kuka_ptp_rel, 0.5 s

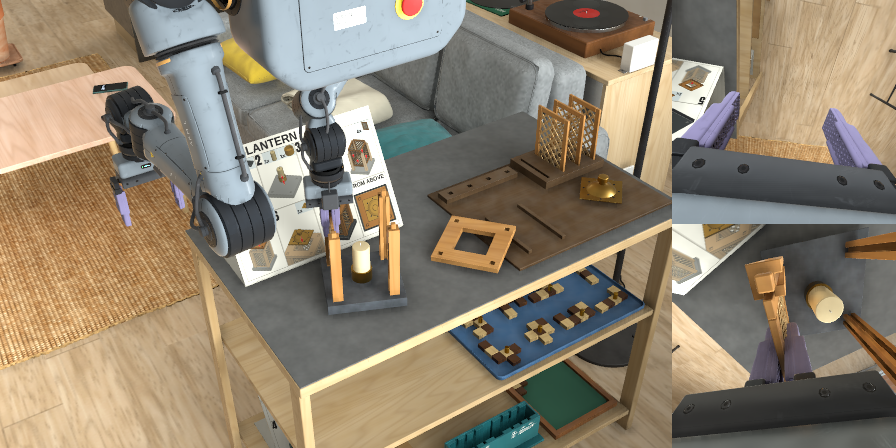R joints 58 11 -127 97 -49 -37 15, 212 -59 989, 1 0 -100, -38 -93 0, 10. L joints -27 -2 6 127 4 -100 -10, 275 280 1131, 0 0 -100, 0 100 0, 94. Torso joints 783. Base. Camera -991 533 1966, 72 -36 -59, -48 -87 -5

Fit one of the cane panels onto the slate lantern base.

R: PTP_REL {A1 -1.50, A2 0.16, A3 0.23, A4 -2.26, A5 1.37, A6 0.04, A7 -2.44}
R: GRIP(6.6)
